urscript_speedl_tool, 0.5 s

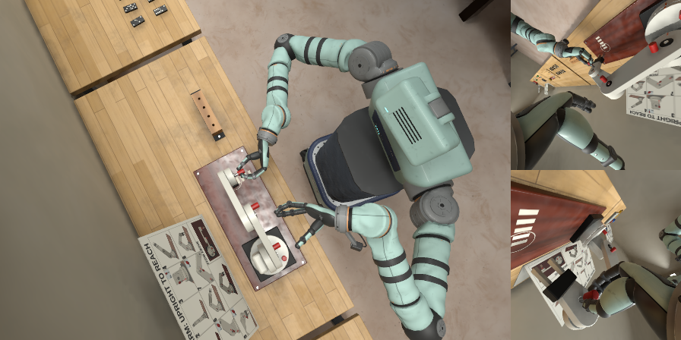R -39 1099 155, -87 -1 -49, 49 -1 -87, 11, tips 13 27 104, 18 51 105, 4 49 105. L 83 880 -14, -88 0 -47, 40 -53 -74, 81, tips 13 11 103, 18 -89 104, 3 -90 105. Base. Camera 2055, 0 99 14, 100 0 0

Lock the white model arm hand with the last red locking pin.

speedl(in_tool([0.001, -0.002, 0.014, 0.00, 0.00, 0.00]), a=5) # right
rq_move(255) # right
set_thumb([0.000, 0.004, 0.000]) # right
set_index([-0.001, -0.004, 0.000]) # right
set_middle([0.002, -0.002, 0.000]) # right
speedl(in_tool([0.000, 0.000, 0.000, 0.00, 0.00, 0.00]), a=5) # left
rq_move(0) # left
set_thumb([0.000, 0.000, 0.000]) # left
set_index([0.000, 0.000, 0.000]) # left
set_middle([0.000, 0.000, 0.000]) # left
set_base([0.000, 0.000, 0.000])
